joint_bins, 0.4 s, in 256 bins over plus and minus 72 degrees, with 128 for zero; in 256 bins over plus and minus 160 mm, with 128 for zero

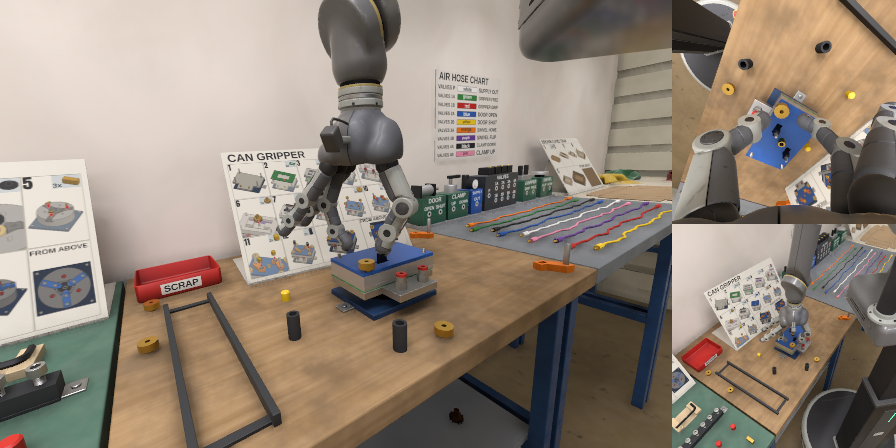R joints -79 40 -5 132 24 8 -28, 158 361 124, 0 2 -100, 26 96 2, 36, tips 0 -31 176, 30 122 159, 0 28 178, -30 124 157. Torso joints 989. Base. Camera -268 293 241, 95 24 -22, 23 -97 -6

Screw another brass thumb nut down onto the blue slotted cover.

120 136 132 106 94 144 98 60 128 128 128 128 128 128 128 128 128 128 128 128 128 128 128 128
